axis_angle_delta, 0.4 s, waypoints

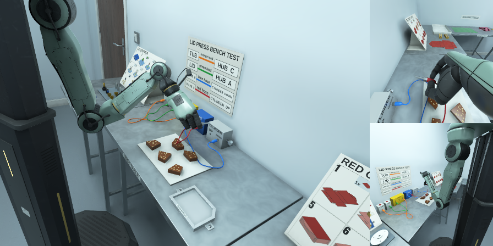R 310 -451 169, 37 -37 -85, -73 -69 -1, 0, tips 22 41 129, 25 67 131, 8 54 76, -13 52 68. Base. Camera -461 -766 641, 79 38 -49, 48 -88 8

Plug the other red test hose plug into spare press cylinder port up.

position: 7.2 2.8 -5.1; rotation: 0.23 0.06 0.97 11.0; gripper: 0.0; thumb: 0.1 1.0 -0.4; index: 0.1 -0.9 -0.5; middle: 0.0 0.0 0.0; ring: 0.0 0.0 0.0
base: 0.0 0.0 0.0
